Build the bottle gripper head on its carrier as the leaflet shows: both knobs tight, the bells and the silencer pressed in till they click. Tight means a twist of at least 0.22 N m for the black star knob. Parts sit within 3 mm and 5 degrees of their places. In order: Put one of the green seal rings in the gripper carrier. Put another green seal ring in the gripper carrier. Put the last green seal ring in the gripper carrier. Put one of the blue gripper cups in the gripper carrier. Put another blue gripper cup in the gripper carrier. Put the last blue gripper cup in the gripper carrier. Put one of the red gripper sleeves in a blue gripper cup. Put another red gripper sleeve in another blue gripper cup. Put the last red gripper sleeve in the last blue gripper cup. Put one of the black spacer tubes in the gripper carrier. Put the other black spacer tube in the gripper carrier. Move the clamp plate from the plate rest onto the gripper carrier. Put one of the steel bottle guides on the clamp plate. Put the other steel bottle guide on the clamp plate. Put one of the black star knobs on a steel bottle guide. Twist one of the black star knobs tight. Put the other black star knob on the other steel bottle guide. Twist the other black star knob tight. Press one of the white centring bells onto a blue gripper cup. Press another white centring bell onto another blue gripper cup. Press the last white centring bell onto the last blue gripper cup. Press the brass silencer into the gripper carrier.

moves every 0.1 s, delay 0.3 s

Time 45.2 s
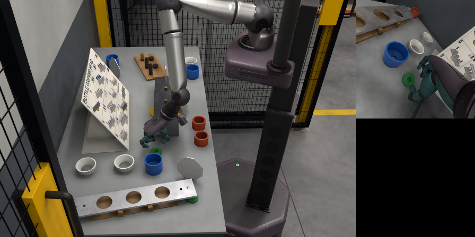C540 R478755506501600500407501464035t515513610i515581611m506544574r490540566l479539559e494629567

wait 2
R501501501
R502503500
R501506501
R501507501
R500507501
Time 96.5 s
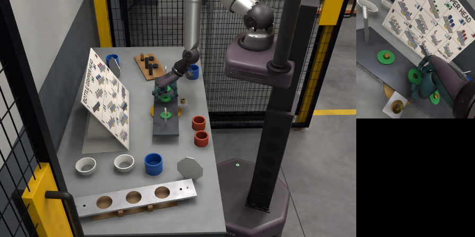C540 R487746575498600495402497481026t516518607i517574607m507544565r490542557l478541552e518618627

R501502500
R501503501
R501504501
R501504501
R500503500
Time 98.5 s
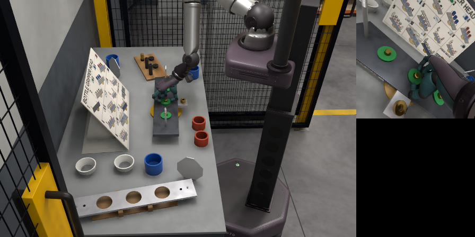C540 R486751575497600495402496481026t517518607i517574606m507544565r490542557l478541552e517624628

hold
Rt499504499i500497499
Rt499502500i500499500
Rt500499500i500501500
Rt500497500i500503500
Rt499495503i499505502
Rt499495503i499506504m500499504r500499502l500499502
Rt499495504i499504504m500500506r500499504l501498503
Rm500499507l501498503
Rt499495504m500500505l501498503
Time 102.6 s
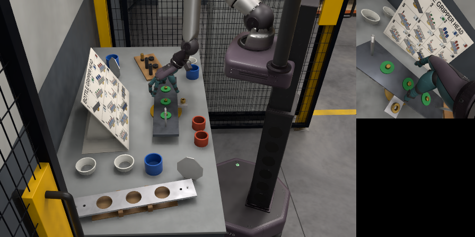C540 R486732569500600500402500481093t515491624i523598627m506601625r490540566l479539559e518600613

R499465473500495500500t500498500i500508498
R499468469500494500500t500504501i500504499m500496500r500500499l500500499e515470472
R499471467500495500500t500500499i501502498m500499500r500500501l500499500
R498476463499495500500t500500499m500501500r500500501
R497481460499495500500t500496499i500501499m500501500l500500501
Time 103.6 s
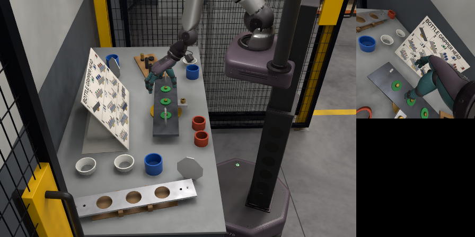C540 R484711546501600500405501469089t515495625i524599625m506598625r490540566l478539560e527579590

R497499452500496501500
R496499452500496501500
R496499451500496500500e495506465
R496500451500496500500
R497500451499496500500
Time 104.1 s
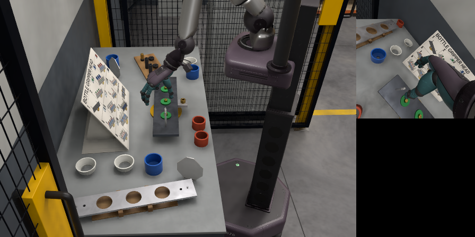C540 R482710525500600500407500463087t515496625i524598625m506598625r490540566l478539560e523579573

R496499451499496500500
R495498452500496500500
R495501455500496500500
R497506460500496501500
R498513467
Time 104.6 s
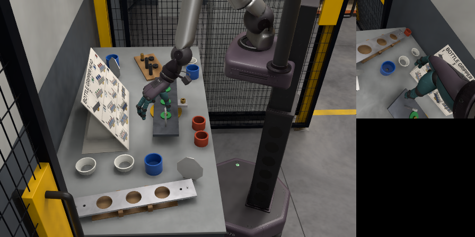C540 R480711504501600500409501458087t515496625i524598625m506598625r490540566l478539560e522582558

R499519473500498501500
R499526479
R499533485499498500500
R499540491499499500500
R499545497
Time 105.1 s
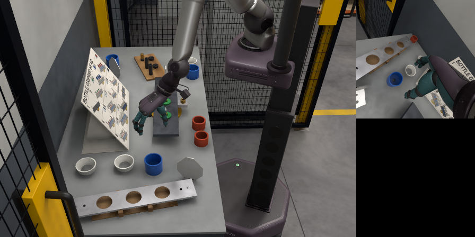C540 R478714487500600500412501453087t515496625i524598625m506598625r490540566l478539560e520587545

R499545499
R500543501
R500536501e480536499
R501529500
R501518500
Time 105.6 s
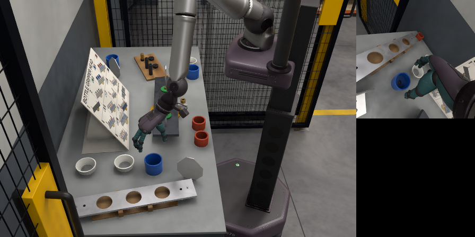C540 R477731483501600500412501452087t515496625i524598625m506598625r490540567l478539560e510602541

hold
hold
R501500501
hold
hold
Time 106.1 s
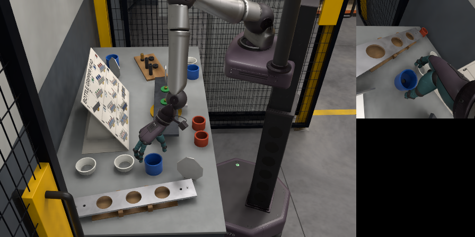C540 R477743483501600500412500452087t515496625i524598625m506598625r490540567l478539560e504613541

R502502500
R503506499
R504511499
R503516499
R503518500
R503518501
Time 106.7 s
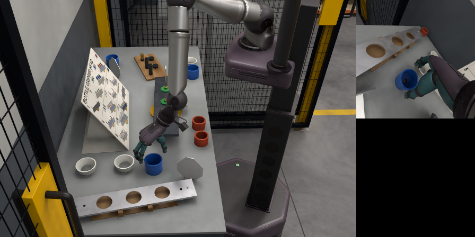C540 R477744483500600500412500452087t515496625i524598625m506598625r490540567l478539560e503614541

R503516501
R502512501
R502507501
hold
hold
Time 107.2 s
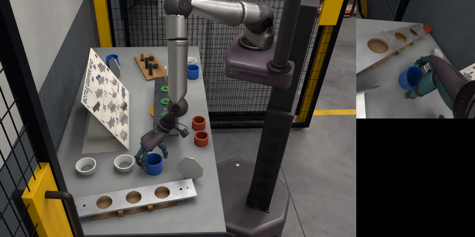C540 R478752483501600500412500452087t515496625i524598625m506598625r490540567l478539560e501621540

R501500500
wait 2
Rt500504500i500494500m500495500
hold
Ri500494500m500495500
Rt500503500i500494500m500495500
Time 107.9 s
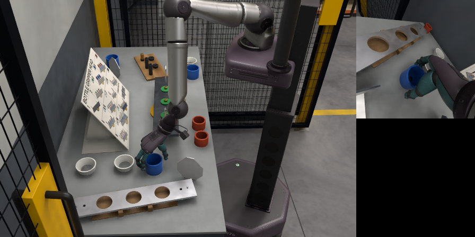C540 R478753483500600500412500452087t515496625i524598625m506598625r490540567l478539560e501623540

Rt500503500i500494500m500495500
Rt500503500i500494500m500495500
Rt499503500i500494500m500495500
Rt499503500i500494500m500495500
Ri500499500m500495500
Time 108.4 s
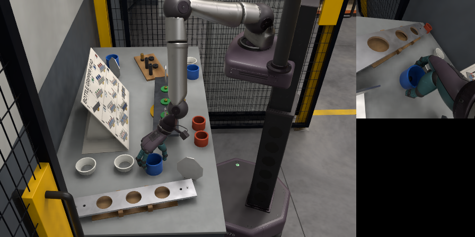C540 R478753483500600500412500452071t516502625i524587625m506589625r490540567l478539560e501623540

Rt500498500m500495500
Rt501502500i500498500m500499500r500500499
Rt501510500i499494500m500497499r500500497l501500498
Rt501518500i499491500m500494499
Rt500518500m500493499r500500497l501500497
Rt500519499i499490499m500491498r500500497
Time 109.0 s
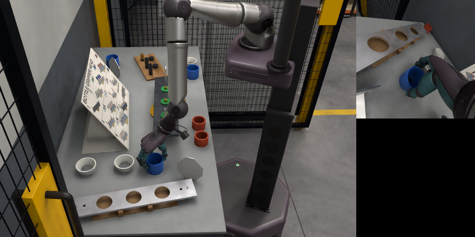C540 R478753483500600500412500452066t515502625i524583625m506583625r490540566l478539560e501623540

Rr500500497l501500497
Rt501518499r500500497
Rm500492499r500500497l500500498
Rr500500497l500500498
hold
Rr499501498l500501498
hold
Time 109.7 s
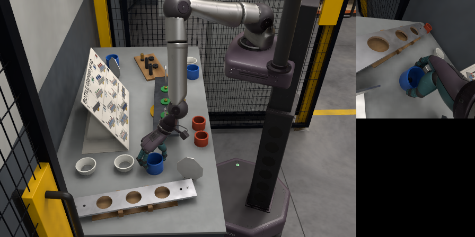C540 R478753483500600500412500452063t515504625i524582625m506583625r491540560l479539555e501623540

R501498501
R502492501r500501499l500501499
R502485501
R501476501500501500500e506480502
R500469501r500502499l500501499
R500461501500502500500
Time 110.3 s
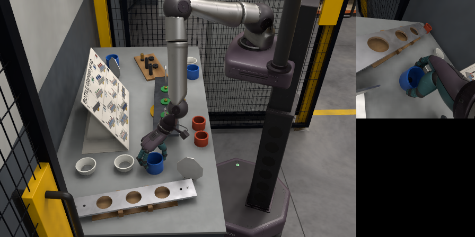C540 R478752483501600500412500452063t515505625i524582625m506583625r490541557l478541552e501623540

R499454500
R501450500500502500500
R502449501500502500500
R502448501500502500500e529456502
R502448500500502500500
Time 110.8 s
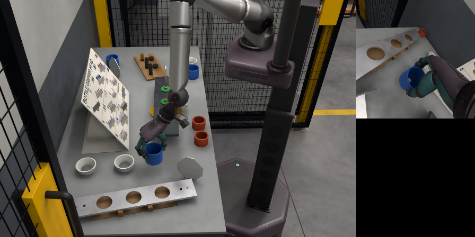C540 R477738483500600499411500454063t515505625i524582625m506583625r490543556l478542551e505611541

R501449501500502500500
R501451504501502500500
R503457510501503500500
R504465517500504500500
R506474526500505500500
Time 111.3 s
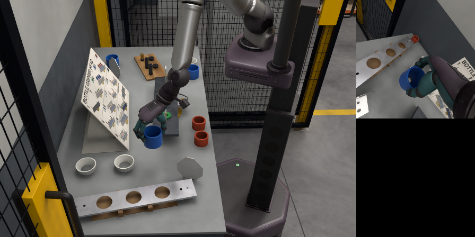C540 R477716483500600499410500457063t515505625i524582625m506583625r490543556l478542551e517592542

R507482534500505500500
R507489541500506500500
R506494546500506500500e506488525
R506498548500507500500
R507499549500506500500
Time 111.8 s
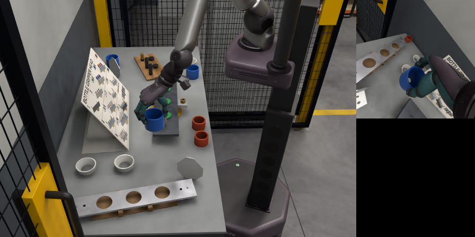C540 R479704492500600500407500462063t515505625i524582625m506583625r490543556l478542551e528579547

R510500549500506500500
R511499550501507500500
R511499551500507500500
R510499551500507500500
R511500551500507499500
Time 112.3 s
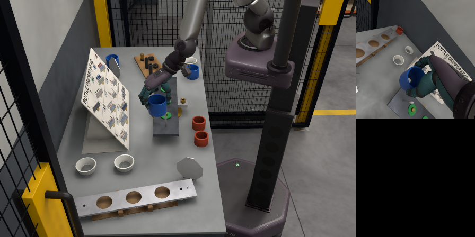C540 R481703512500600499404500471063t515505625i524582625m506583625r490543556l478542551e531575558

R511501549500507499500
R510502548501506500500
R508504547501506500500
R506509542500506500500
R505515534500506500500e486511526
